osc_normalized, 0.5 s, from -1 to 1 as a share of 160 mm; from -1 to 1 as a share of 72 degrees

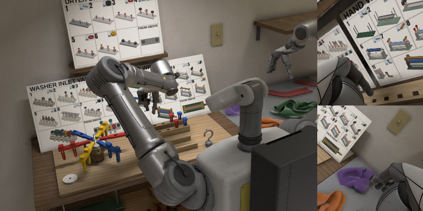R 460 -514 250, 0 0 -100, 100 0 0, 104, tips 9 -10 133, 25 112 135, 7 113 135, -11 113 131. L 672 23 149, 0 2 -100, -96 -26 -1, 14, tips 15 -30 134, 17 -72 136, 7 -47 80, -11 -44 71. Base. Camera -627 596 826, 82 -39 -42, -46 -89 -8

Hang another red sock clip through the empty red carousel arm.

[0.000, -0.002, -0.001, 0.000, 0.000, 0.000, -1.00, 0.000, 0.000, 0.000, 0.000, 0.000, 0.000, 0.000, 0.000, 0.000, 0.000, 0.000, 0.000, -0.193, -0.541, -0.171, -0.008, -0.004, -0.256, 0.73, 0.000, 0.000, 0.000, 0.000, 0.000, 0.000, 0.000, 0.000, 0.000, 0.000, 0.000, 0.000, 0.000, 0.000, 0.000]
